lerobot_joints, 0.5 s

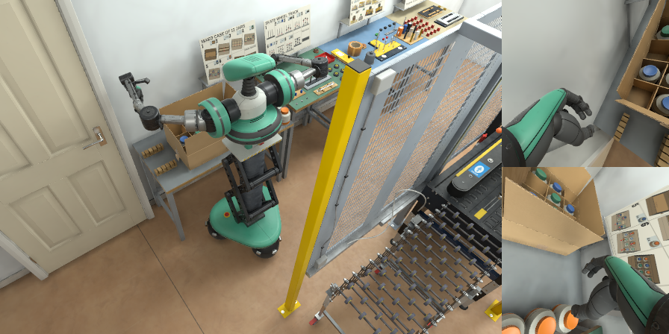R joints 76 93 -90 108 111 -44 -61, 417 -381 290, 17 -11 -98, 51 86 -1, 65, tips 15 7 125, 24 87 125, 6 87 126, -10 40 66, -22 39 60. L joints 89 58 -82 67 94 -74 -22, 560 391 383, -23 13 -97, -84 48 26, 17, tips 15 -31 124, 24 -62 125, 6 -63 125, -10 -40 66, -21 -39 59. Torso joints 382. Base. Camera -1116 808 1765, 51 -37 -78, -58 -81 1
{"right_j1.pos": 75.5, "right_j2.pos": 92.5, "right_j3.pos": -90.0, "right_j4.pos": 107.8, "right_j5.pos": 110.9, "right_j6.pos": -43.6, "right_j7.pos": -61.1, "right_grip.pos": 68, "right_thumb_x.pos": 15.2, "right_thumb_y.pos": 6.7, "right_thumb_z.pos": 124.7, "right_index_x.pos": 24.0, "right_index_y.pos": 86.7, "right_index_z.pos": 125.4, "right_middle_x.pos": 6.4, "right_middle_y.pos": 86.6, "right_middle_z.pos": 125.5, "right_ring_x.pos": -9.7, "right_ring_y.pos": 40.3, "right_ring_z.pos": 66.1, "right_little_x.pos": -21.6, "right_little_y.pos": 39.2, "right_little_z.pos": 59.9, "left_j1.pos": 88.5, "left_j2.pos": 57.5, "left_j3.pos": -82.1, "left_j4.pos": 66.9, "left_j5.pos": 94.5, "left_j6.pos": -74.5, "left_j7.pos": -21.6, "left_grip.pos": 17, "left_thumb_x.pos": 15.1, "left_thumb_y.pos": -30.8, "left_thumb_z.pos": 123.9, "left_index_x.pos": 23.8, "left_index_y.pos": -62.4, "left_index_z.pos": 125.2, "left_middle_x.pos": 6.2, "left_middle_y.pos": -62.7, "left_middle_z.pos": 124.8, "left_ring_x.pos": -9.7, "left_ring_y.pos": -40.0, "left_ring_z.pos": 66.0, "left_little_x.pos": -21.5, "left_little_y.pos": -39.3, "left_little_z.pos": 59.4, "t1.pos": 381.8, "forward.pos": 0.0, "left.pos": 0.0, "turn_left.pos": 0.0}

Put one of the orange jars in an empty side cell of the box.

{"right_j1.pos": 65.0, "right_j2.pos": 81.5, "right_j3.pos": -94.5, "right_j4.pos": 77.4, "right_j5.pos": 139.8, "right_j6.pos": -48.5, "right_j7.pos": -112.6, "right_grip.pos": 68, "right_thumb_x.pos": 15.2, "right_thumb_y.pos": 6.0, "right_thumb_z.pos": 124.7, "right_index_x.pos": 24.0, "right_index_y.pos": 86.9, "right_index_z.pos": 125.4, "right_middle_x.pos": 6.3, "right_middle_y.pos": 86.8, "right_middle_z.pos": 125.6, "right_ring_x.pos": -9.8, "right_ring_y.pos": 40.8, "right_ring_z.pos": 65.4, "right_little_x.pos": -21.4, "right_little_y.pos": 39.2, "right_little_z.pos": 60.0, "left_j1.pos": 88.5, "left_j2.pos": 57.6, "left_j3.pos": -82.1, "left_j4.pos": 67.0, "left_j5.pos": 94.5, "left_j6.pos": -74.5, "left_j7.pos": -21.6, "left_grip.pos": 18, "left_thumb_x.pos": 15.2, "left_thumb_y.pos": -30.7, "left_thumb_z.pos": 124.4, "left_index_x.pos": 23.8, "left_index_y.pos": -62.3, "left_index_z.pos": 125.4, "left_middle_x.pos": 6.8, "left_middle_y.pos": -62.6, "left_middle_z.pos": 124.8, "left_ring_x.pos": -9.8, "left_ring_y.pos": -40.2, "left_ring_z.pos": 65.8, "left_little_x.pos": -20.9, "left_little_y.pos": -39.5, "left_little_z.pos": 58.6, "t1.pos": 381.8, "forward.pos": 0.0, "left.pos": 0.0, "turn_left.pos": 0.0}
